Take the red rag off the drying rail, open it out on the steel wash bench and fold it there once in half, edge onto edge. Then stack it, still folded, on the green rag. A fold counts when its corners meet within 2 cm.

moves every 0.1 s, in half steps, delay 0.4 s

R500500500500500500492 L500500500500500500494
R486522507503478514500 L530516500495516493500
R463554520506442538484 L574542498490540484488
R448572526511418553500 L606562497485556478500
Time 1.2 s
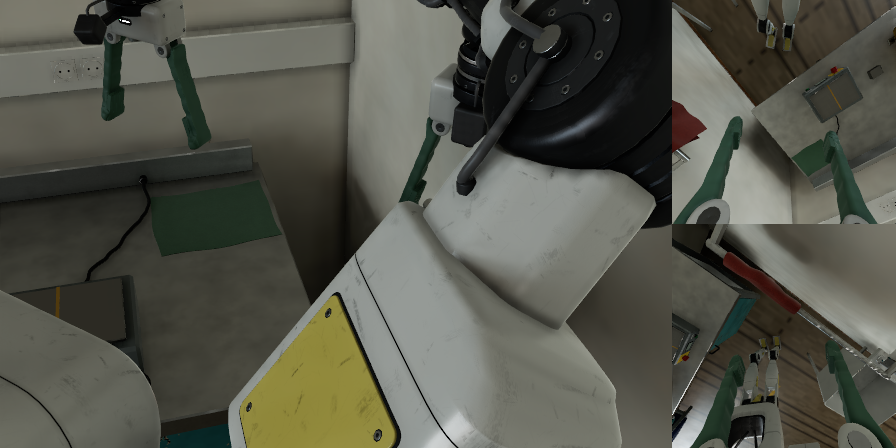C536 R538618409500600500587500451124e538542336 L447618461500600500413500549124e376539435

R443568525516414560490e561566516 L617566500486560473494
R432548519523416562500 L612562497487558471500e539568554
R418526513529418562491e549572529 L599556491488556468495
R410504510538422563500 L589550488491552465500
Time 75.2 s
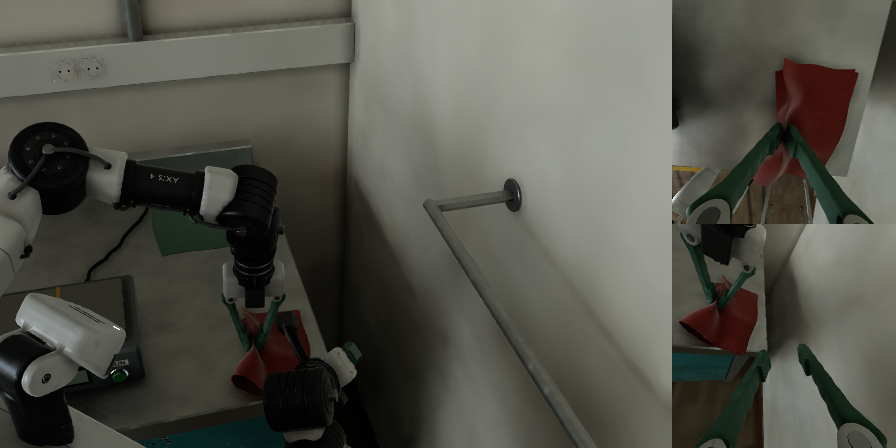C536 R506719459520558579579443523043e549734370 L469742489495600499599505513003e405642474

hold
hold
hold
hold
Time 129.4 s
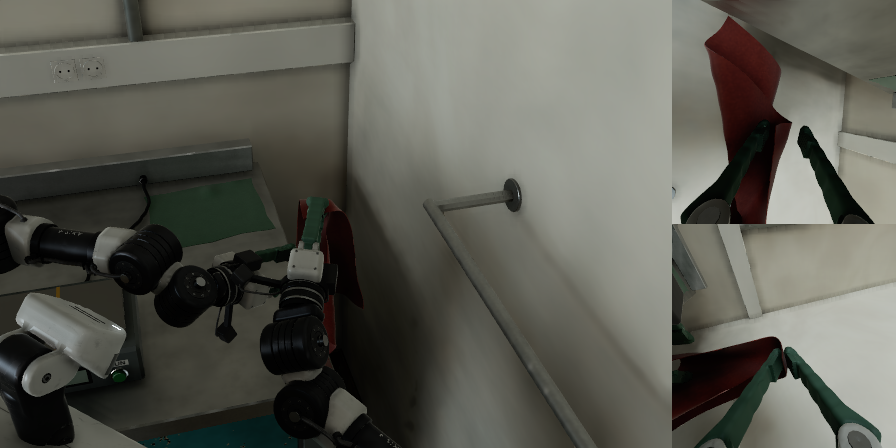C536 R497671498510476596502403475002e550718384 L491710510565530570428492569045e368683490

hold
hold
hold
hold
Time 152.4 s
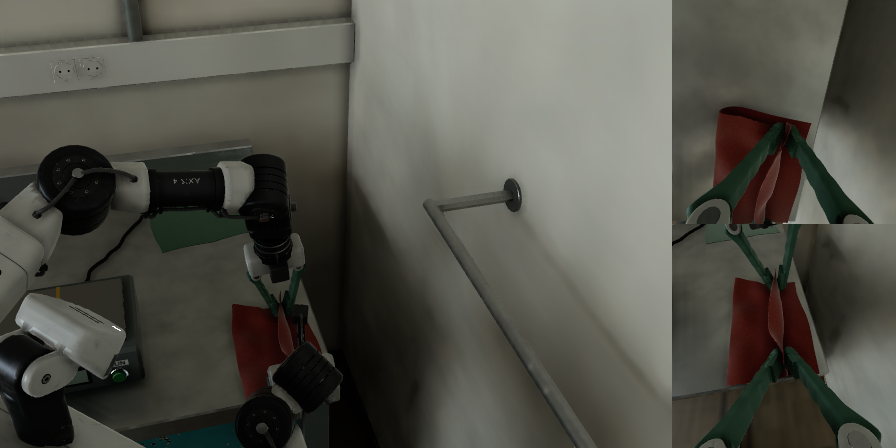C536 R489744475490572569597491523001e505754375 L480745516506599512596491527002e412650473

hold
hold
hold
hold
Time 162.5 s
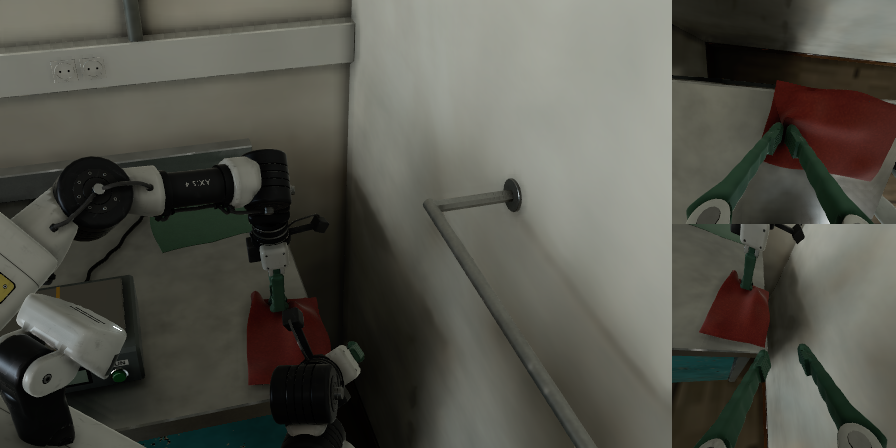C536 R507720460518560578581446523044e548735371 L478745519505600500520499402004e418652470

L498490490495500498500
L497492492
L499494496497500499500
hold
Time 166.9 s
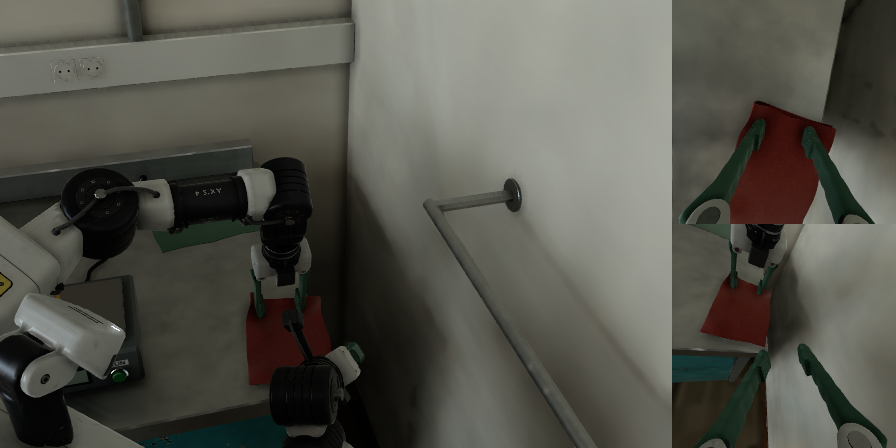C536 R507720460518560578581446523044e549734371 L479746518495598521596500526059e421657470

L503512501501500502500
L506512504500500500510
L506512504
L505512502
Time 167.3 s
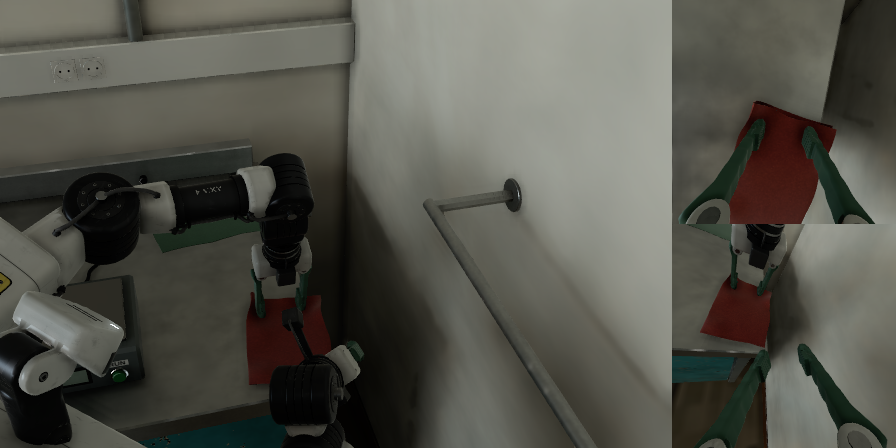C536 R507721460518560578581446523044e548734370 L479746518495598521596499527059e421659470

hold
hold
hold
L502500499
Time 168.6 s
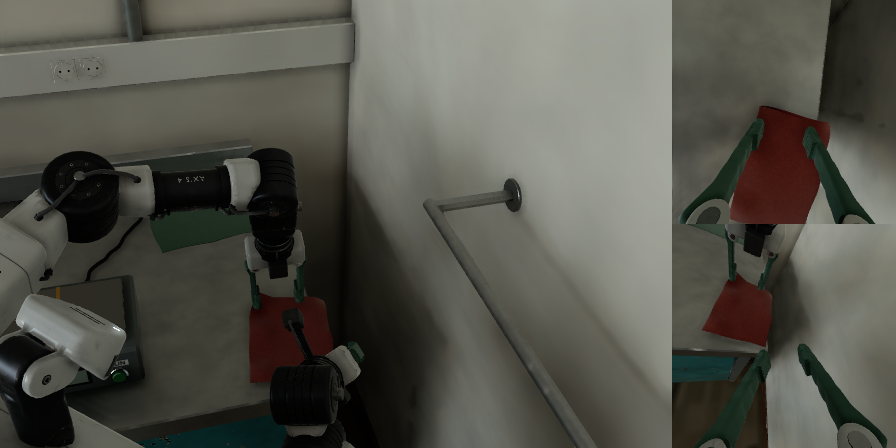C536 R507720460518560578581446523044e549735371 L478741519499597524598496520063e414652473

L488508502
hold
hold
hold
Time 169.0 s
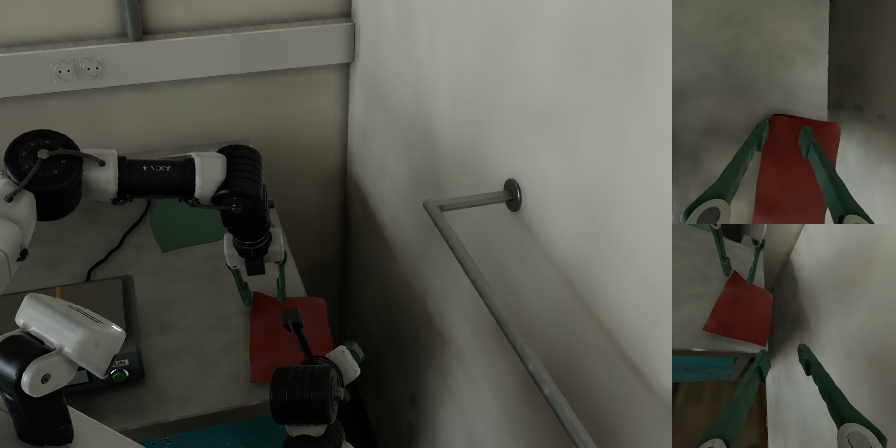C536 R507720460518560578581446523044e548735371 L471741520507597523599491508047e401647478

hold
L495504504500502500497
L490508508501506497493
L488510509501508497500
L489510506499506498500
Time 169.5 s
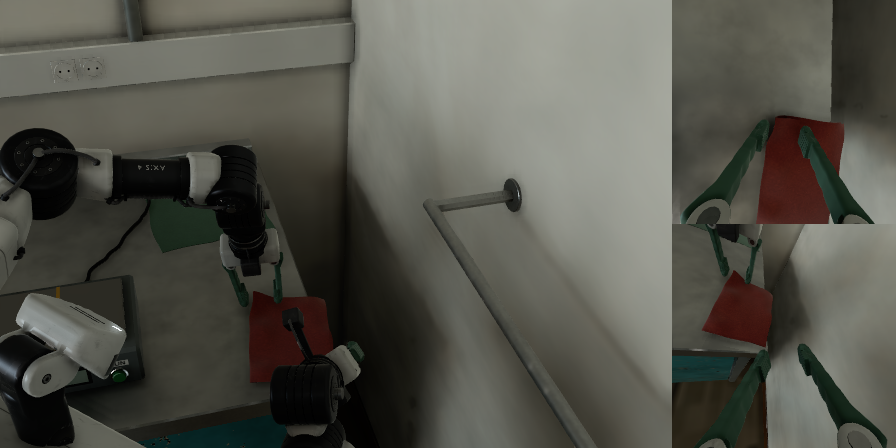C536 R507720460518560578581446523044e548735371 L470742521507597522599491508047e398647479

L493512505500504500500
L495514504500504500500
L496516501
L498516501500502500493
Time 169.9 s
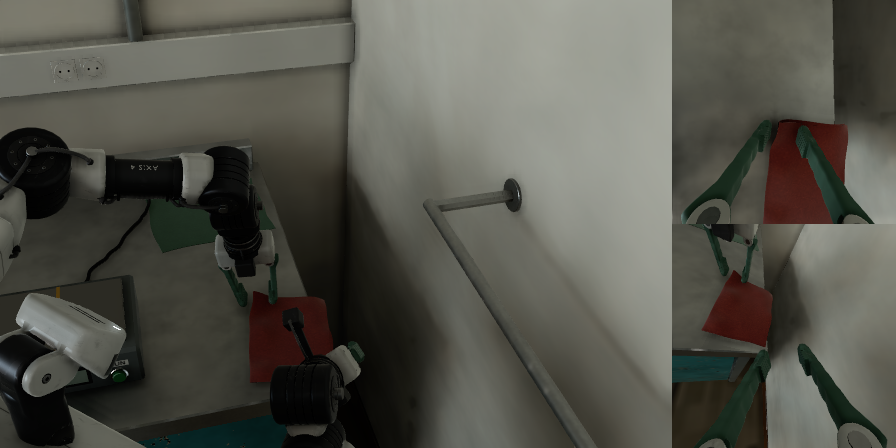C536 R507720460518560578581446523044e549735371 L468743522509597523599490503040e395648481

L502512499
L504512500499500498487
L509512501
L511510502499500498493
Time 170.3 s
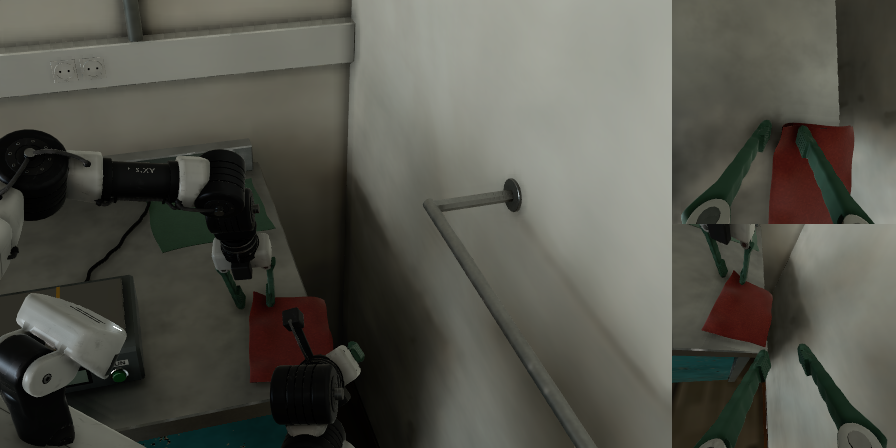C536 R507720460518560578581446523044e548735371 L467746523510597522599490501040e394649482

L515512501
L513510501500500496493
L513510501
L513508501500500496493
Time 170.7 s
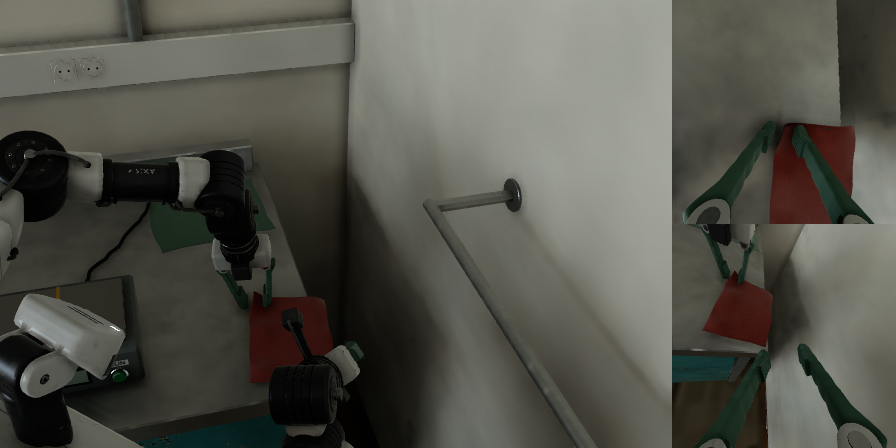C536 R507720460518560578581446523044e548735371 L467746523510597522599490501028e394650482

L516510503
L511508502501500497495
L511508502
L507508502499500498500
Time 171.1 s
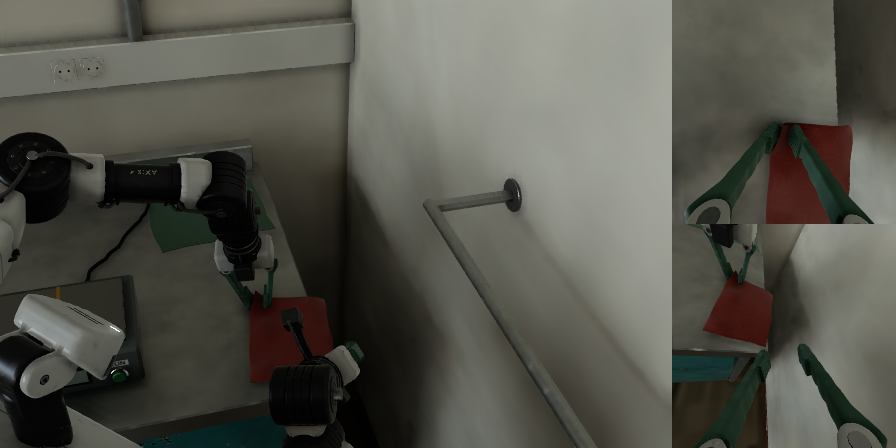C536 R507720460518560578581446523044e548735371 L468746523511597522599489501016e395650482

hold
L501506502
hold
hold
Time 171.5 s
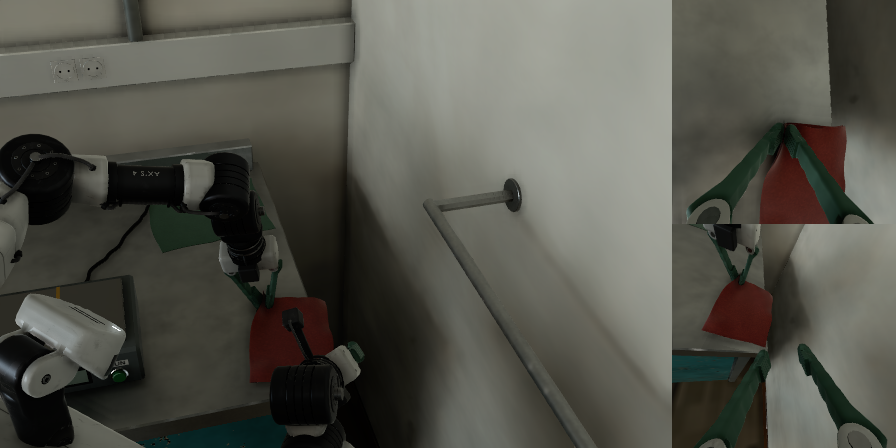C536 R507720460518560578581446523044e549735371 L471747523513597522599487501002e396651481

hold
L497496503504500499500
L493484505505500496500
L489474506507500495500
L489470506507500495500
L489472510507500495500
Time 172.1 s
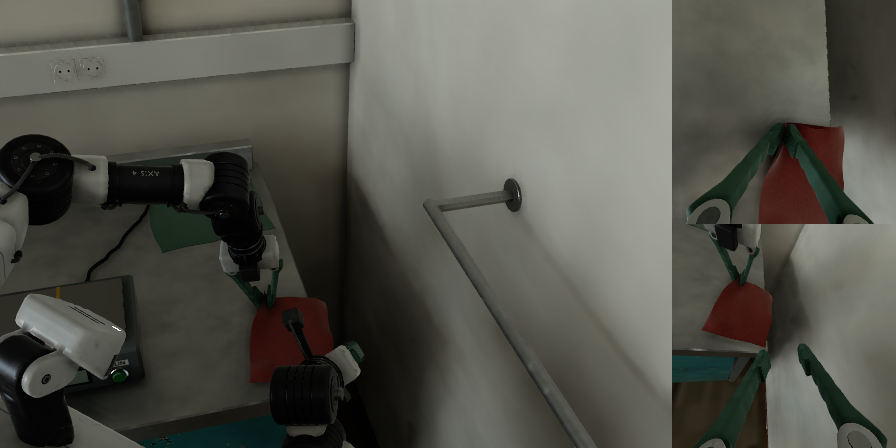C536 R507720460518560578581446523044e548735371 L472747523514597522599486501002e396651482

L485476516507500495500
L477478523507500495500
L472480529506502493500
L469482537508502493490e455488506
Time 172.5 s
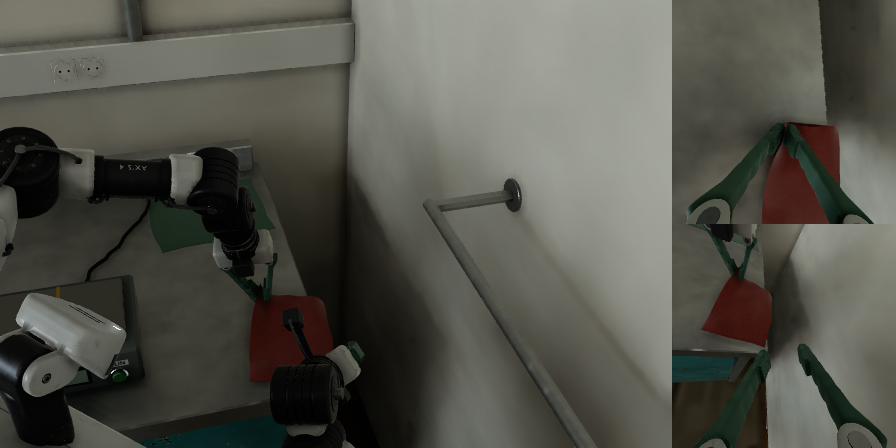C536 R507720460518560578581446523044e548735371 L470742524516595527599483500002e390648482

L466484542509500495500
L465484545509500495500
L466488547511502494500
L467492548509502497500
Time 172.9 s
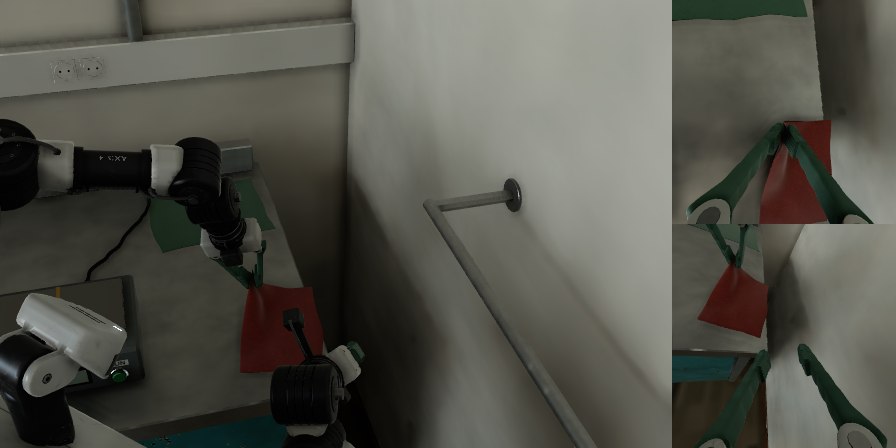C536 R507720460518560578581446523044e548735371 L465737529520593531598479498002e382646484

L468494552509500497500
L470494552509500497500
L470492552508500499500
L473492553508500497500
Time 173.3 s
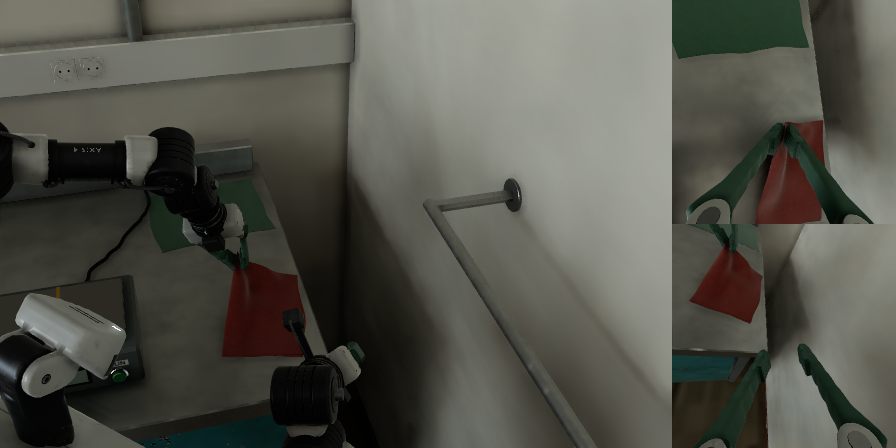C536 R507720460518560578581446523044e548735371 L458734538524590537597476496002e373645485

L475494548509500495500
L483496530
hold
hold
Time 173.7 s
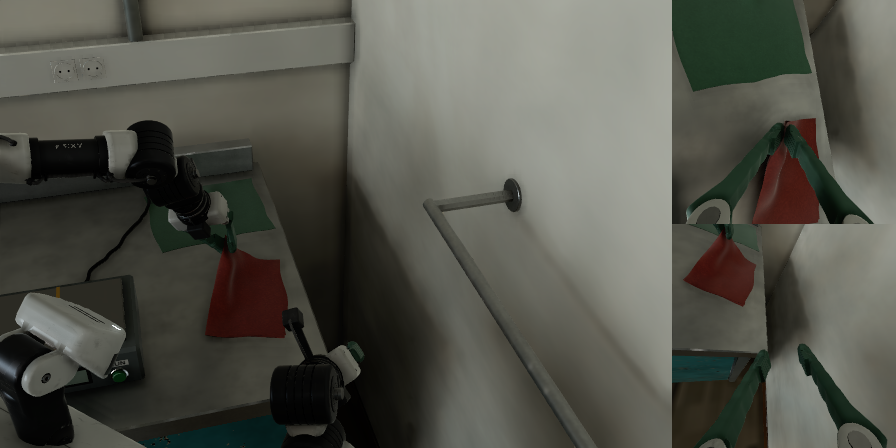C536 R507720460518560578581446523044e548735371 L451732549526587543596474494002e366646486

L502500499501500502500
hold
hold
hold
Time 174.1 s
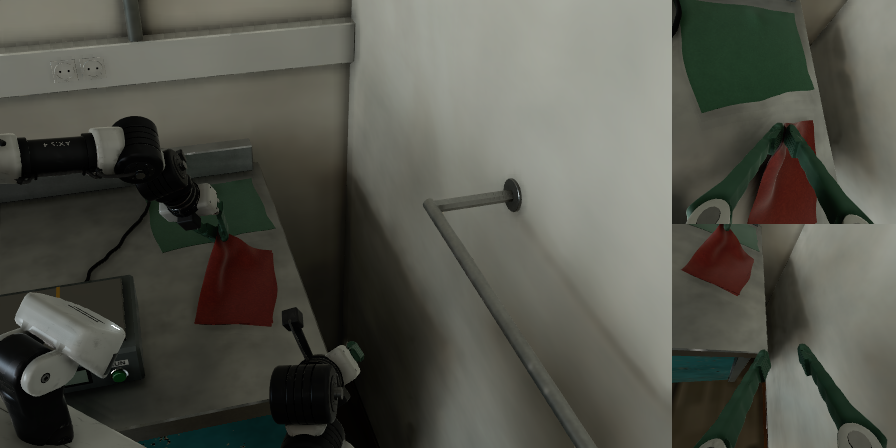C536 R507720460518560578581446523044e548735371 L448731555528584546596472493002e362648486

hold
hold
hold
hold
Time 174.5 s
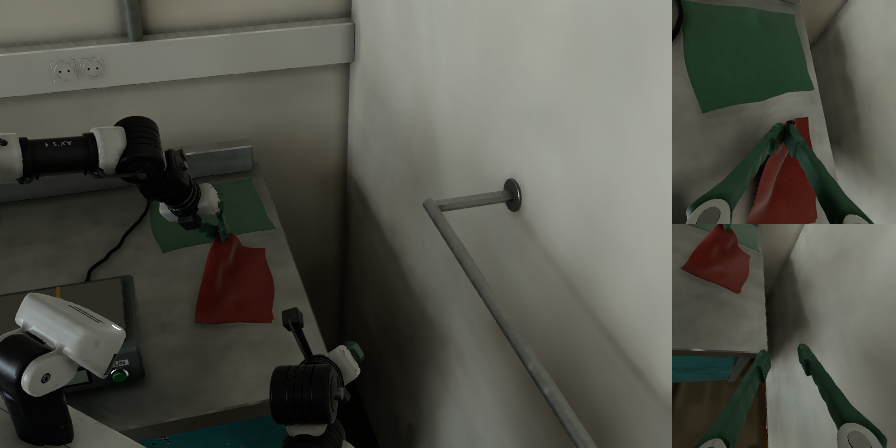C536 R507720460518560578581446523044e548735371 L448731555527584546596473493002e363647486

hold
hold
hold
hold
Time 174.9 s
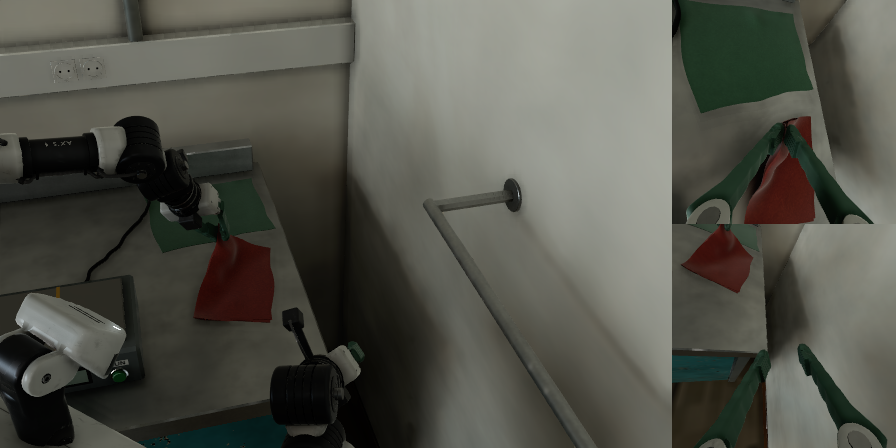C536 R507720460518560578581446523044e548735371 L448731555528584546596472492003e363647486

hold
hold
hold
hold
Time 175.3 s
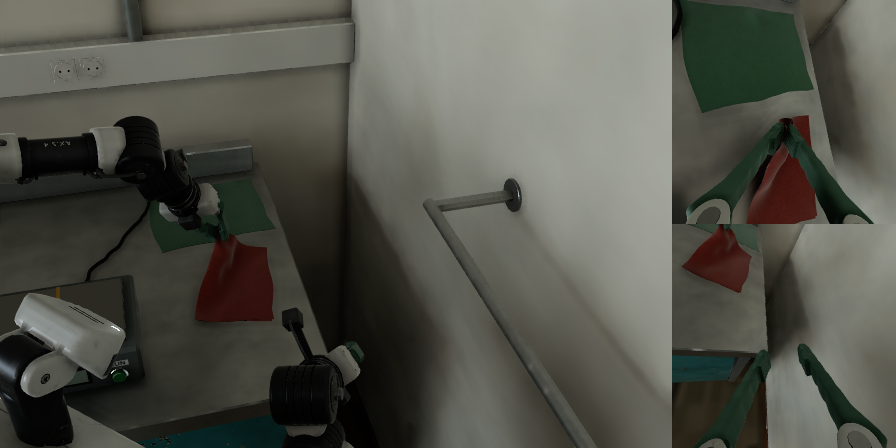C536 R507720460518560578581446523044e548735371 L448731555528584546596472493002e363647486

hold
hold
hold
hold
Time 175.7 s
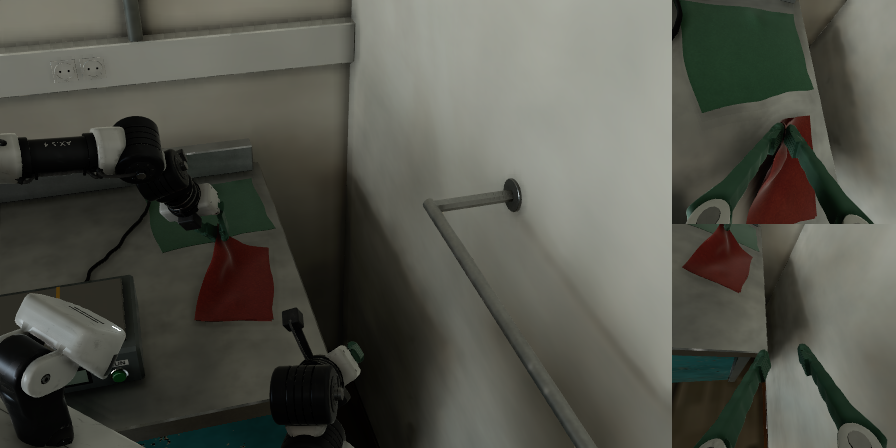C536 R507720460518560578581446523044e548734371 L448731555528584546596472493002e363647486

hold
hold
hold
hold
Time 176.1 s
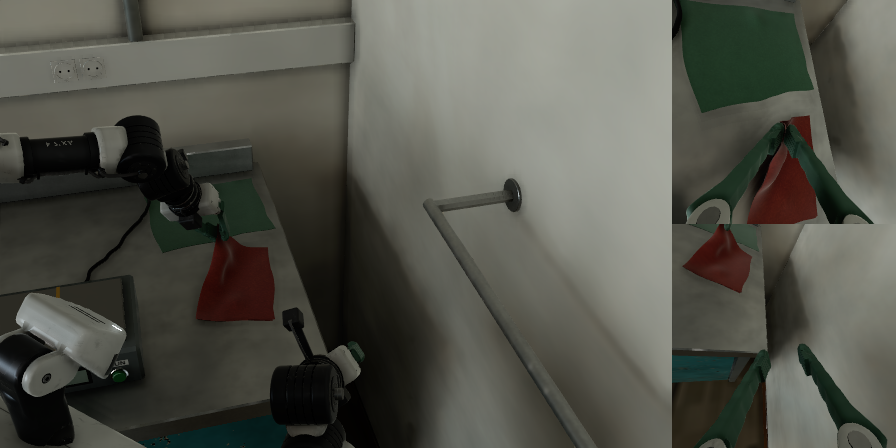C536 R507720460518560578581446523044e548734371 L448731555528584546596473493002e363647486

hold
hold
hold
hold
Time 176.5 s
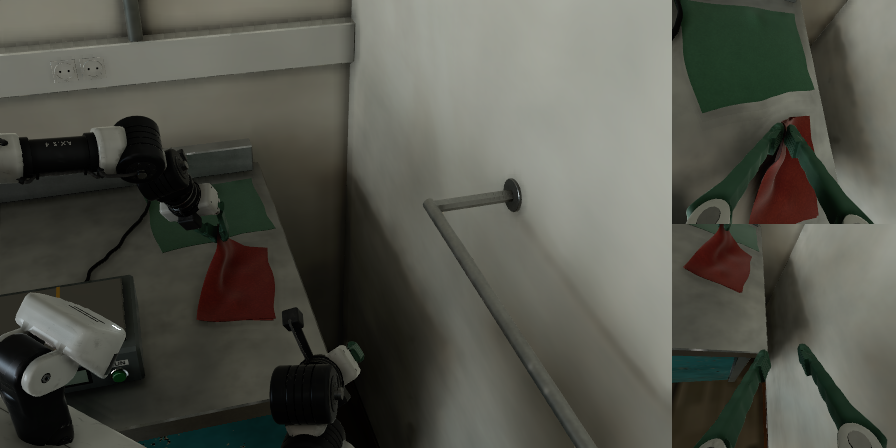C536 R507720460518560578581446523044e548734371 L448731555527584546596473493002e363647486

hold
hold
hold
hold
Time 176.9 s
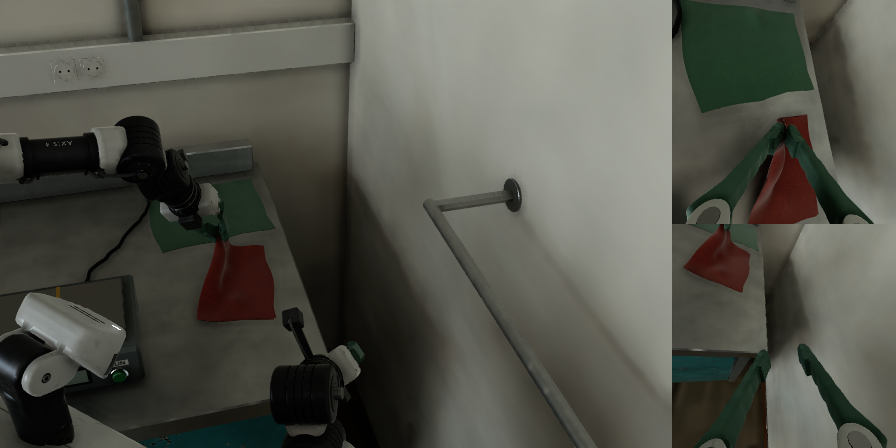C536 R507720460518560578581446523044e548735371 L448731555527584546596473493002e363647486

hold
hold
hold
hold
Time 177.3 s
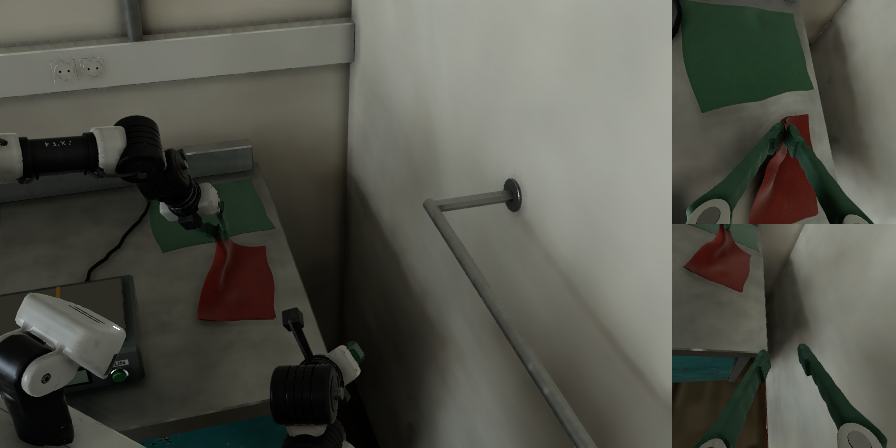C536 R507720460518560578581446523044e548734371 L448731555528584546596472492002e363647486

hold
hold
hold
hold
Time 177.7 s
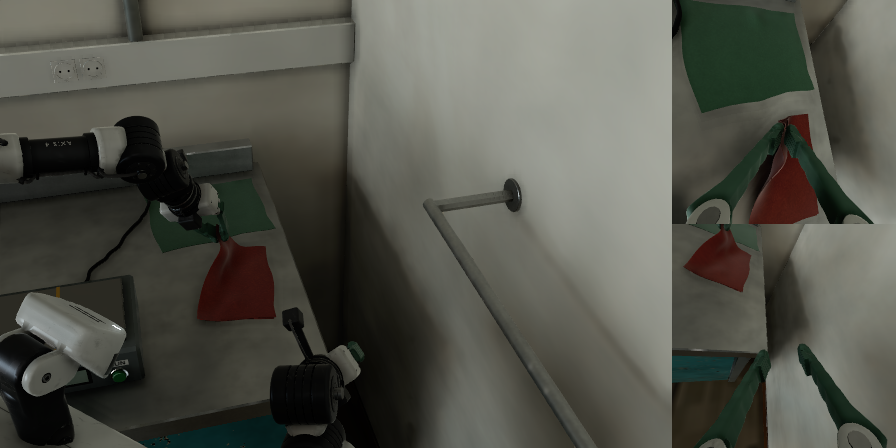C536 R507720460518560578581446523044e548735371 L448731555528584546596473493002e363647486

hold
hold
hold
hold
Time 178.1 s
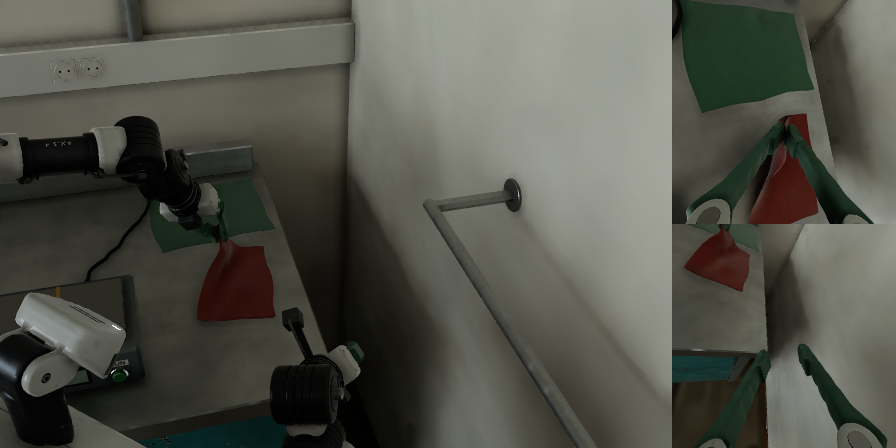C536 R507720460518560578581446523044e548735371 L448731555528584546596473493002e363647486

hold
hold
hold
hold
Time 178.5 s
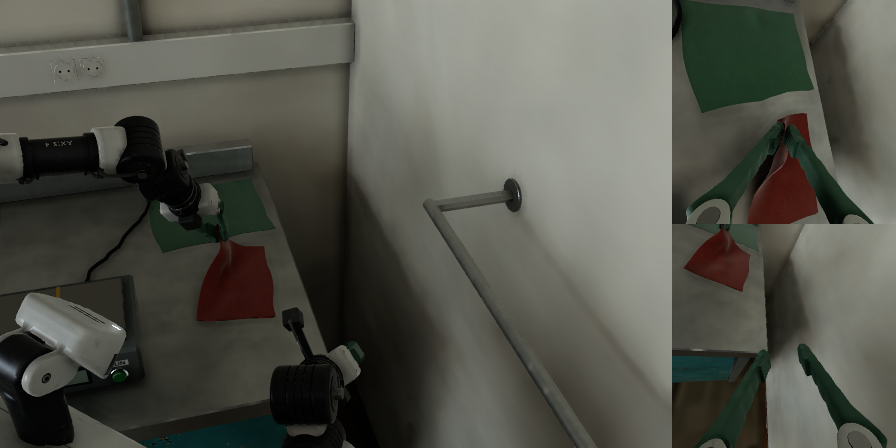C536 R507720460518560578581446523044e548734371 L448731555528584546596472493002e363647486

hold
hold
hold
hold
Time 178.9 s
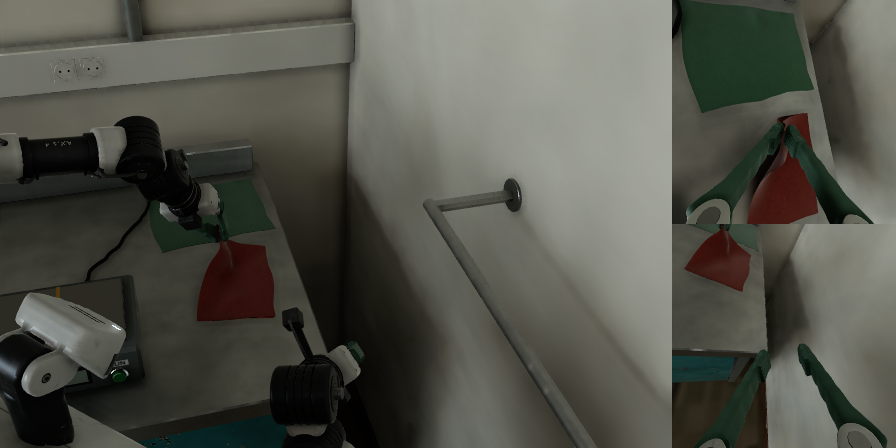C536 R507720460518560578581446523044e548734371 L448731555528584546596472493002e363647486

hold
hold
hold
hold
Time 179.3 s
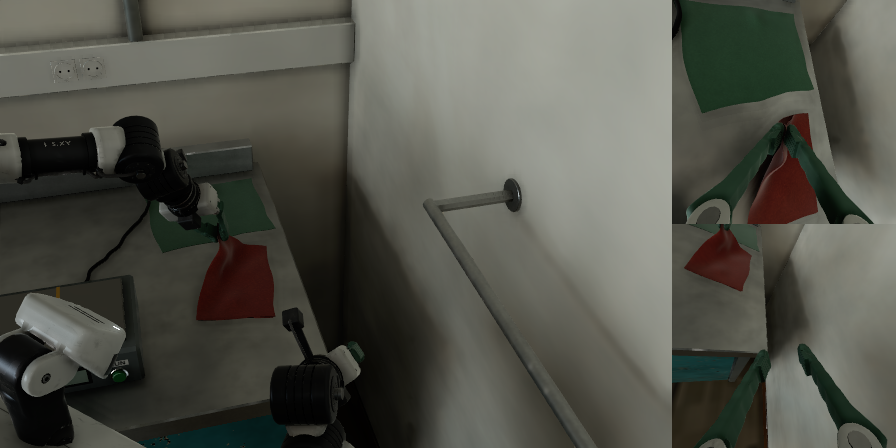C536 R507720460518560578581446523044e548735371 L448731555528584546596472492002e363647486

hold
hold
hold
hold
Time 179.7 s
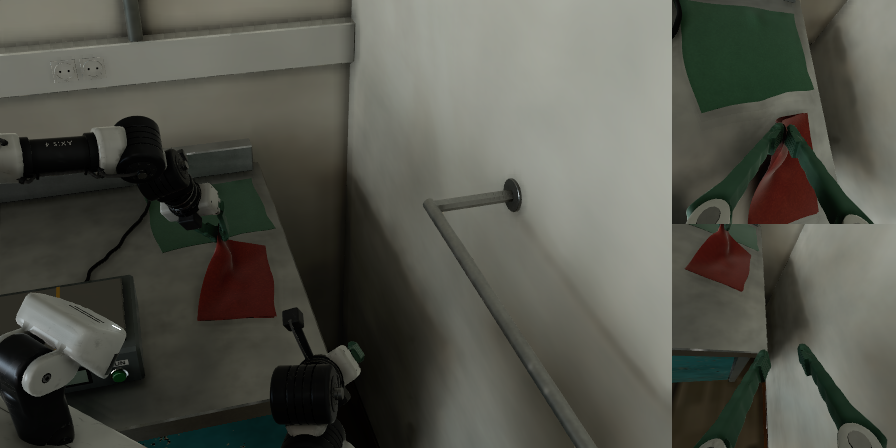C536 R507720460518560578581446523044e548734371 L448731555528584546596472493002e363647486

hold
hold
L498502501
hold
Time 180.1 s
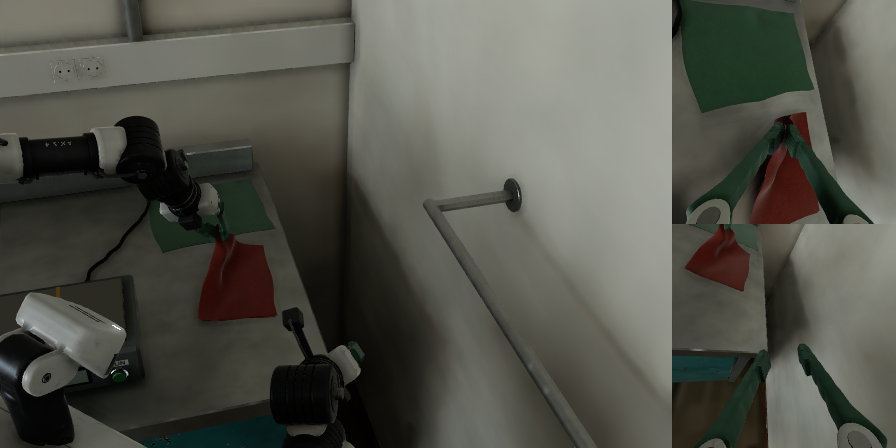C536 R507720460518560578581446523044e548735371 L448731555528584546596472493002e363647486

hold
hold
hold
hold
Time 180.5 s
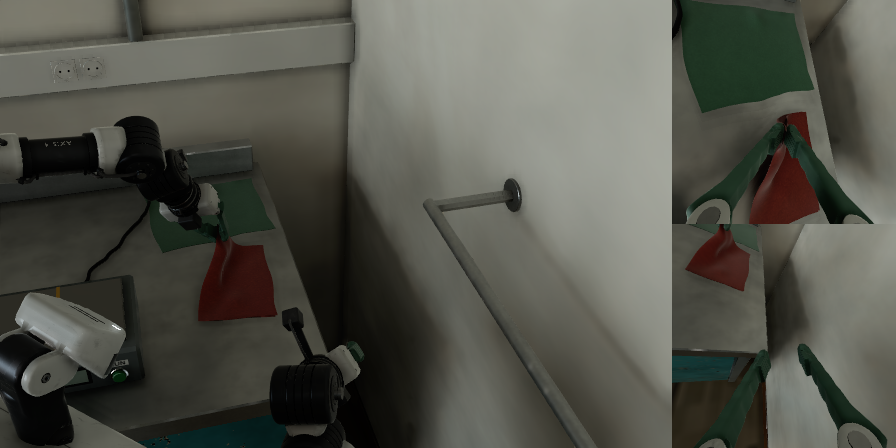C536 R507720460518560578581446523044e548735371 L448731555528584546596473493002e363647486

hold
hold
hold
hold
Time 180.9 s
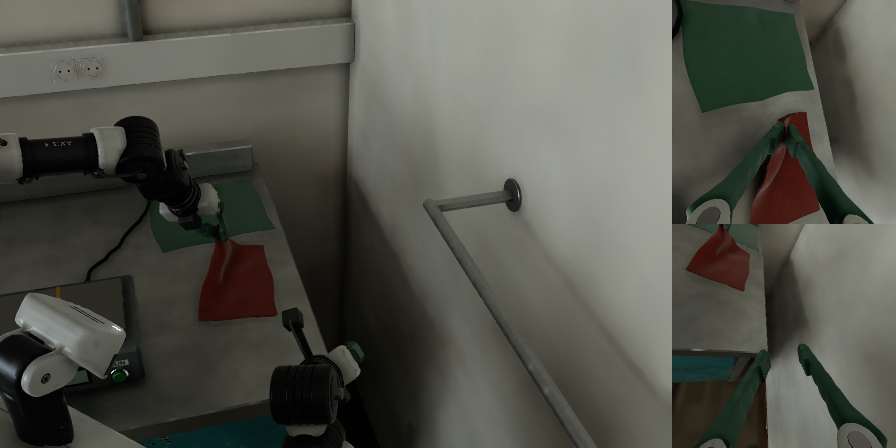C536 R507720460518560578581446523044e548735371 L448731555528584546596473493003e363647486

hold
hold
hold
hold
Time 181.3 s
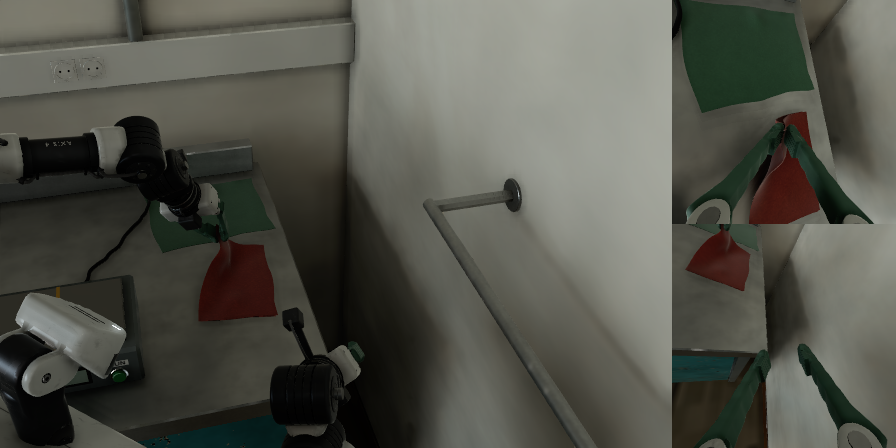C536 R507720460518560578581446523044e548734371 L448731555528584546596473493002e363647486

hold
hold
hold
hold
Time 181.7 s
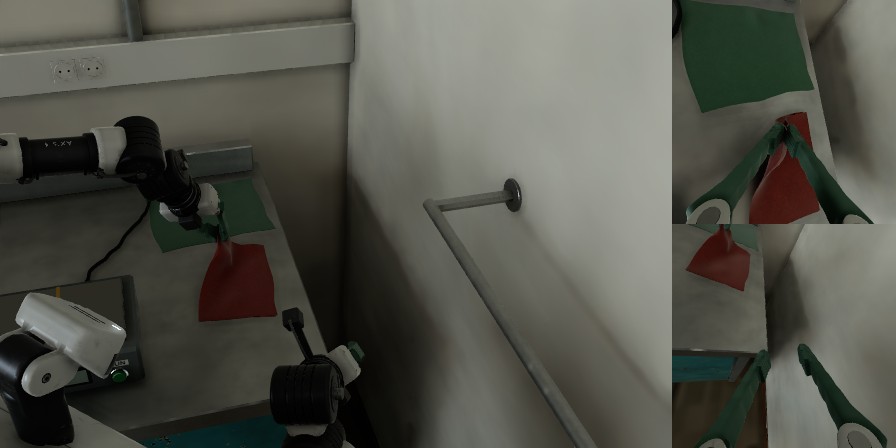C536 R507720460518560578581446523044e548734371 L448731555528584546596473493002e363647486

hold
hold
hold
hold
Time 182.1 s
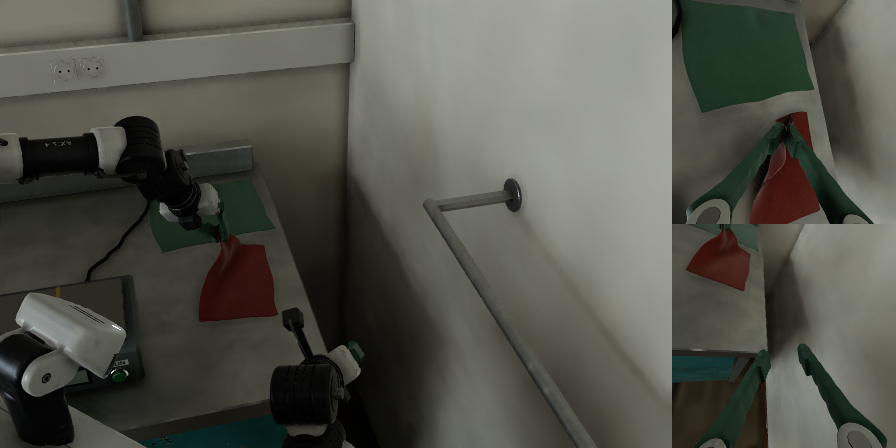C536 R507720460518560578581446523044e548735371 L448731555528584546596473493002e363647486

hold
hold
hold
hold
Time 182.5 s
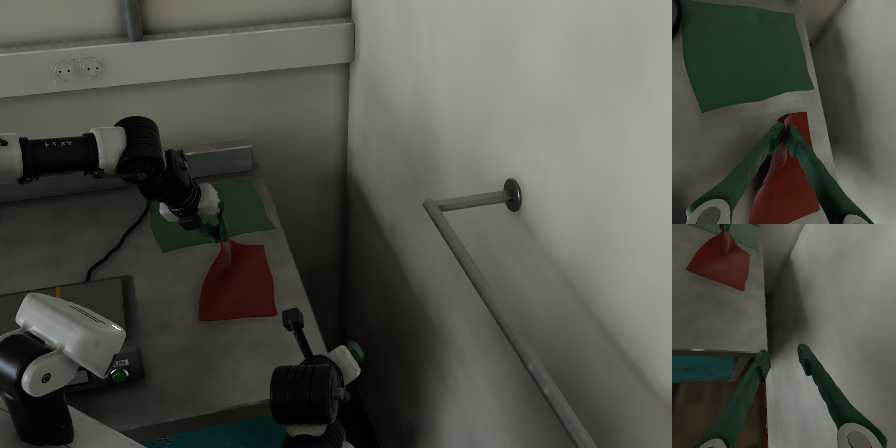C536 R507720460518560578581446523044e548735371 L448731555528584546596473493002e363647486

hold
hold
hold
hold
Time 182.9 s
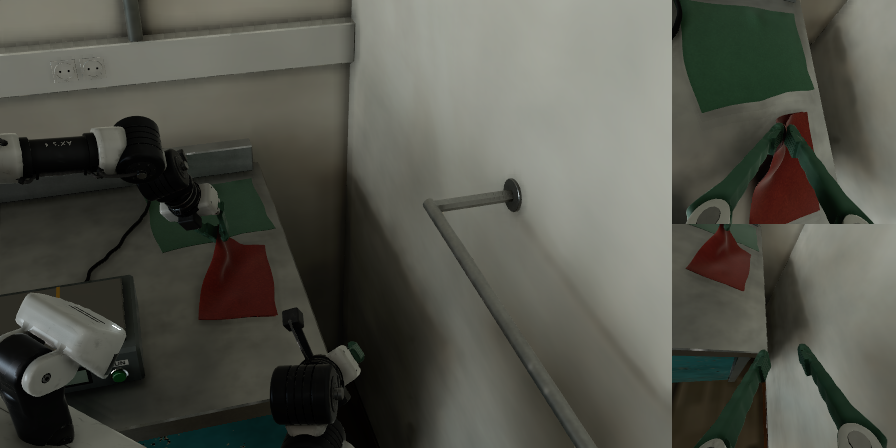C536 R507720460518560578581446523044e548735371 L448731555528584546596473493002e363647486

hold
hold
hold
hold
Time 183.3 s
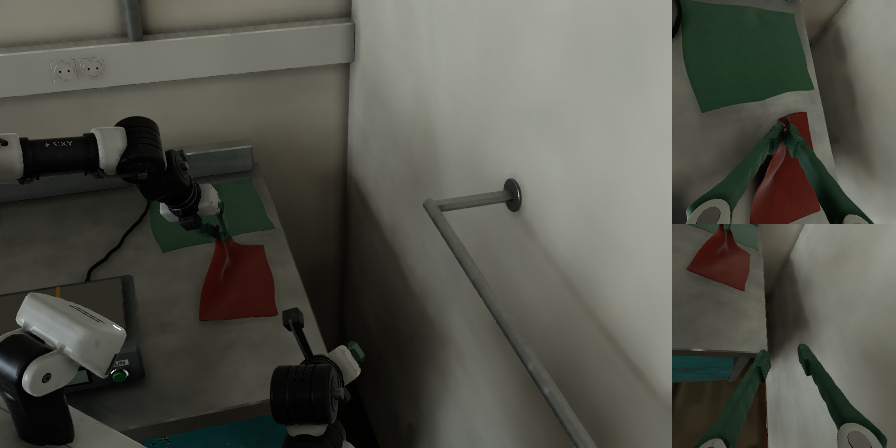C536 R507720460518560578581446523044e548735371 L448731555528584546596473493002e363647486

hold
hold
hold
hold
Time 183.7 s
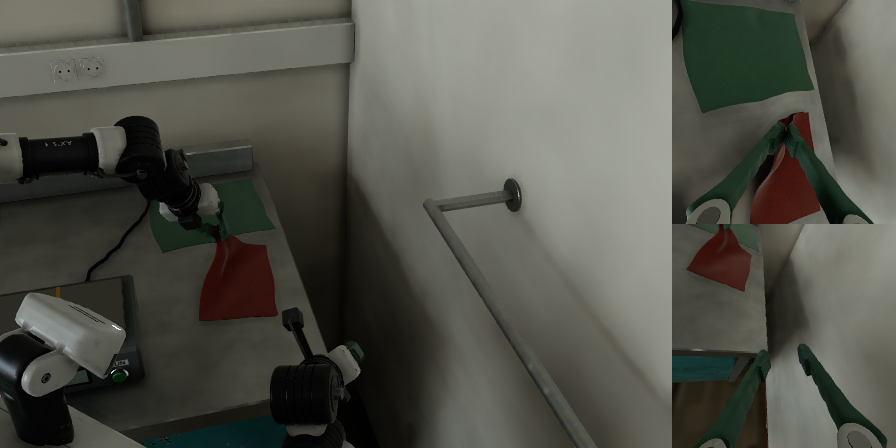C536 R507720460518560578581446523044e548734371 L448731555528584546596473493002e363647486

hold
hold
hold
hold
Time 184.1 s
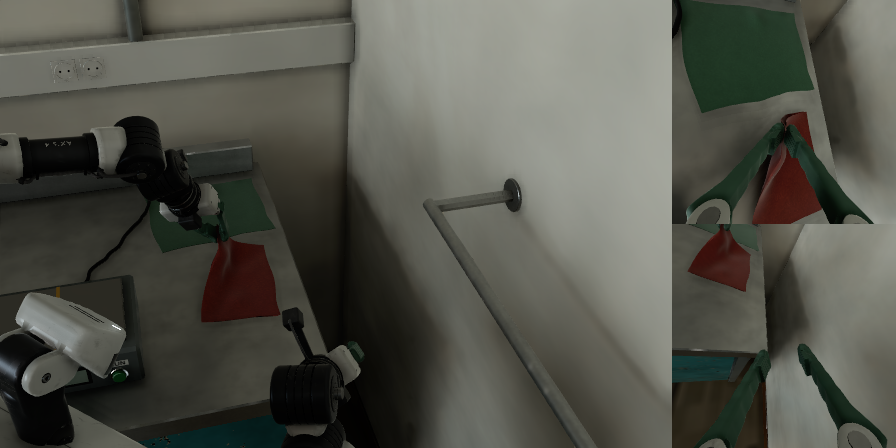C536 R507720460518560578581446523044e548735371 L448731555528584546596473493002e363647486

hold
hold
hold
hold
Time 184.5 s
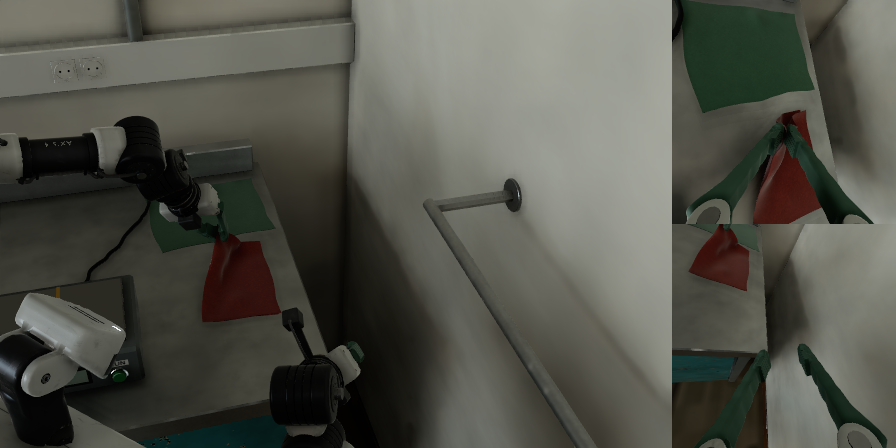C536 R507720460518560578581446523044e548734371 L447731555527584546596473493002e363647486

hold
hold
hold
hold
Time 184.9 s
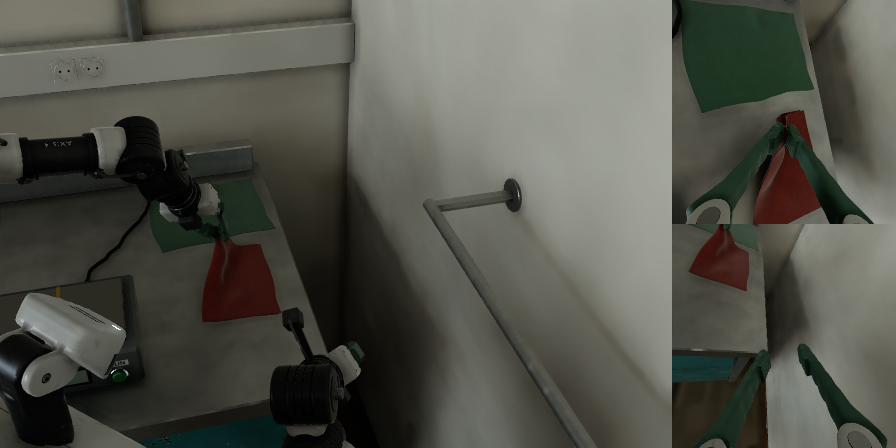C536 R507720460518560578581446523044e548735371 L448731555528584546596472493002e363647486

hold
hold
L492494514501500497500
L486488526501498497500e495492498
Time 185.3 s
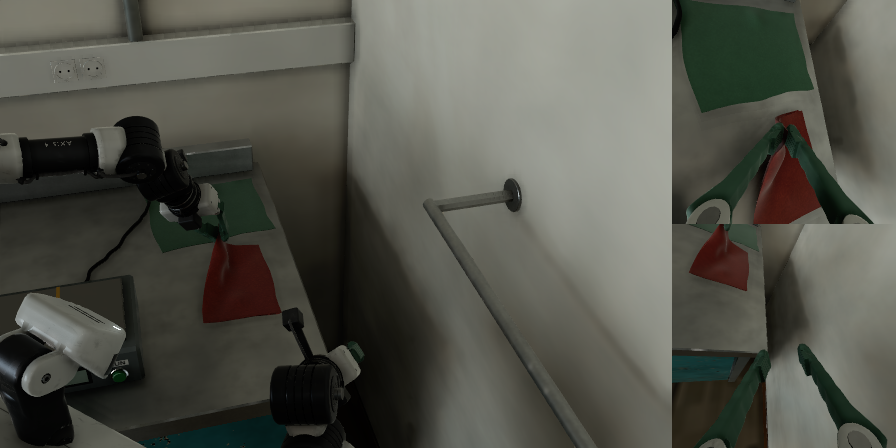C536 R507720460518560578581446523044e548735371 L448731555528584546596472493002e363647486

L481484535502496495500
L480486537503496497500
L475486543505498496500
L476488545505498496500
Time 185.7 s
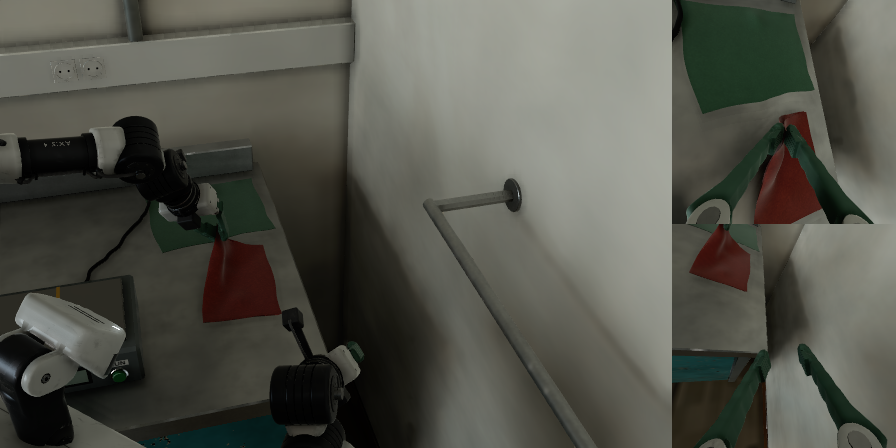C536 R507720460518560578581446523044e548735371 L447731556528584546596472493002e362648486

L472490551507498495500
L474492550505498496500
L474494550507498495500
L478494544508496497500
